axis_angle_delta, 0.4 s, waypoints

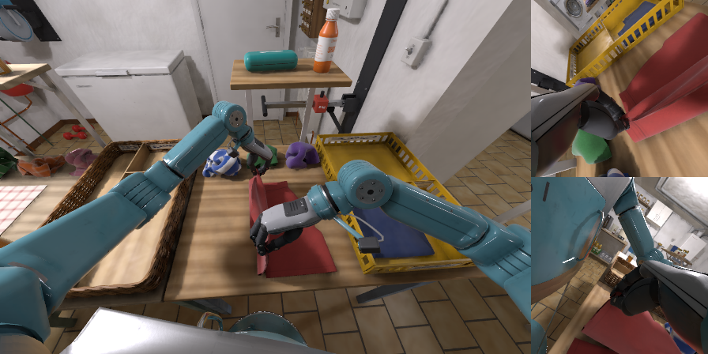R 285 28 167, -25 28 -93, -14 94 32, 0, tips 16 44 122, 23 55 125, 6 53 124. L 562 105 90, -9 20 -98, -40 89 22, 0, tips 17 -42 123, 20 -58 125, 5 -55 124. Base. Head 9 49. Camera 153 12 541, 65 10 -75, 15 -99 0

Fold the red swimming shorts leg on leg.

right position: 1.4 -6.2 -2.0; rotation: 0.87 -0.31 -0.39 2.4; thumb: 0.4 3.3 -2.0; index: -0.4 -2.6 -1.4; middle: -0.1 -1.1 -0.6
left position: 0.7 -3.2 -0.8; rotation: 0.92 0.39 -0.02 2.5; thumb: 0.4 -3.6 -2.1; index: -0.1 2.6 -1.3; middle: 0.1 1.1 -0.6
head: -0.2 0.0
